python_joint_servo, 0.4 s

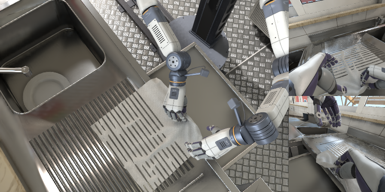R joints 81 -17 -96 54 -137 37 -96, 610 325 900, 7 50 -87, 93 29 24, 0, tips 16 43 125, 23 52 126, 4 50 125, -13 52 123, -29 53 110. L joints 73 54 -42 60 91 -78 0, 664 418 1030, -5 -44 -90, -99 13 -1, 78, tips 15 0 124, 21 -93 125, 4 -93 125, -13 -93 121, -27 -93 108. Torso joints 629. Camera 964 425 2056, -26 -22 -94, -69 73 2
right.servo_j([1.421, -0.288, -1.667, 0.950, -2.391, 0.647, -1.677])
right.gripper.move(0.000)
right.move_thumb(0.016, 0.043, 0.125)
right.move_index(0.023, 0.052, 0.126)
right.move_middle(0.004, 0.050, 0.125)
right.move_ring(-0.013, 0.052, 0.123)
right.move_little(-0.029, 0.053, 0.110)
left.servo_j([1.269, 0.939, -0.726, 1.045, 1.582, -1.369, 0.001])
left.gripper.move(0.078)
left.move_thumb(0.015, 0.000, 0.124)
left.move_index(0.021, -0.093, 0.125)
left.move_middle(0.004, -0.093, 0.125)
left.move_ring(-0.013, -0.093, 0.121)
left.move_little(-0.027, -0.093, 0.108)
torso.move(0.629)

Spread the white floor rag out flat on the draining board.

right.servo_j([1.424, -0.279, -1.665, 0.958, -2.370, 0.642, -1.693])
right.gripper.move(0.049)
right.move_thumb(0.015, 0.015, 0.124)
right.move_index(0.021, 0.078, 0.125)
right.move_middle(0.004, 0.077, 0.126)
right.move_ring(-0.012, 0.077, 0.122)
right.move_little(-0.027, 0.079, 0.110)
left.gripper.move(0.079)
left.move_index(0.021, -0.094, 0.125)
left.move_middle(0.003, -0.093, 0.126)
left.move_ring(-0.013, -0.094, 0.121)
left.move_little(-0.027, -0.095, 0.107)
